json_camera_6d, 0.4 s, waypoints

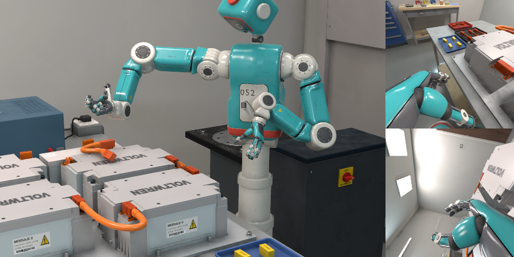R -278 -96 1863, 19 -42 -89, -86 37 -36, 37, tips 10 7 82, 16 55 83, 4 55 83, -6 26 44, -14 26 40. L 148 58 1899, -72 69 2, -46 -50 73, 63, tips 10 8 81, 14 -69 82, 3 -70 83, -8 -70 80, -19 -69 68. Camera 1588, 0 -96 -27
{"right": {"position": [-0.278, -0.096, 1.863], "rotation": [-0.476, -0.831, 0.287, -0.858, 0.366, -0.360], "gripper": 0.037, "thumb": [0.010, 0.007, 0.082], "index": [0.016, 0.055, 0.083], "middle": [0.004, 0.055, 0.083], "ring": [-0.006, 0.026, 0.044], "little": [-0.014, 0.026, 0.040]}, "left": {"position": [0.148, 0.058, 1.899], "rotation": [-0.513, -0.520, -0.683, -0.463, -0.502, 0.730], "gripper": 0.063, "thumb": [0.010, 0.008, 0.081], "index": [0.014, -0.069, 0.082], "middle": [0.003, -0.070, 0.083], "ring": [-0.008, -0.070, 0.080], "little": [-0.019, -0.069, 0.068]}}

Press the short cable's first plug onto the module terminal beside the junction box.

{"right": {"position": [-0.328, -0.075, 1.896], "rotation": [-0.532, 0.548, 0.645, -0.253, 0.624, -0.739], "gripper": 0.037, "thumb": [0.010, 0.007, 0.082], "index": [0.016, 0.054, 0.083], "middle": [0.004, 0.055, 0.083], "ring": [-0.006, 0.026, 0.044], "little": [-0.014, 0.026, 0.040]}, "left": {"position": [0.149, 0.057, 1.900], "rotation": [-0.512, -0.522, -0.682, -0.462, -0.502, 0.731], "gripper": 0.063, "thumb": [0.010, 0.008, 0.081], "index": [0.014, -0.069, 0.082], "middle": [0.003, -0.070, 0.083], "ring": [-0.008, -0.070, 0.080], "little": [-0.019, -0.069, 0.068]}}
